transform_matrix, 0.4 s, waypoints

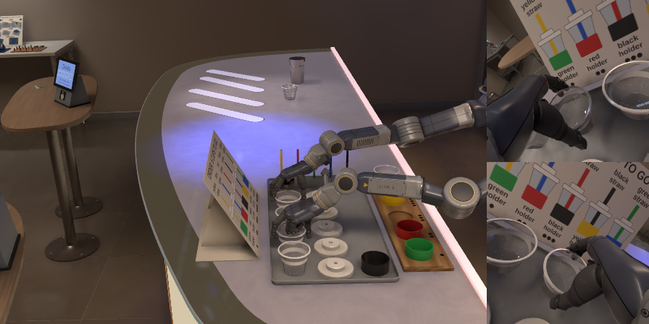R 801 -70 62, 18 16 -97, 98 -2 18, 84, tips 15 -2 125, 24 100 126, 6 93 125, -10 40 65, -21 39 58. L 805 157 62, 19 -13 -97, -98 -14 -17, 90, tips 15 6 125, 24 -101 125, 6 -97 125, -10 -41 64, -21 -40 58. Base. Camera 905 1629 917, 2 -92 -39, -100 -1 -4
right matrix: -0.014 0.984 0.180 0.801 0.987 -0.016 0.160 -0.070 0.160 0.180 -0.971 0.062; gripper: 0.084; thumb: 0.015 -0.002 0.125; index: 0.024 0.100 0.126; middle: 0.006 0.093 0.125; ring: -0.010 0.040 0.065; little: -0.021 0.039 0.058
left matrix: 0.108 -0.975 0.192 0.805 -0.982 -0.135 -0.133 0.157 0.155 -0.174 -0.972 0.062; gripper: 0.090; thumb: 0.015 0.006 0.125; index: 0.024 -0.101 0.125; middle: 0.006 -0.097 0.125; ring: -0.010 -0.041 0.064; little: -0.021 -0.040 0.058
base: 0.000 0.000 0.000

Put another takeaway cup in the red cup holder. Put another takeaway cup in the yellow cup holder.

right matrix: -0.013 0.984 0.180 0.781 0.987 -0.016 0.159 -0.073 0.160 0.180 -0.971 0.106; gripper: 0.066; thumb: 0.015 0.003 0.126; index: 0.024 0.094 0.127; middle: 0.006 0.091 0.125; ring: -0.010 0.040 0.060; little: -0.020 0.040 0.054
left matrix: 0.100 -0.977 0.188 0.786 -0.983 -0.126 -0.134 0.154 0.155 -0.171 -0.973 0.106; gripper: 0.073; thumb: 0.014 0.001 0.126; index: 0.024 -0.096 0.126; middle: 0.006 -0.094 0.125; ring: -0.010 -0.041 0.059; little: -0.021 -0.039 0.054
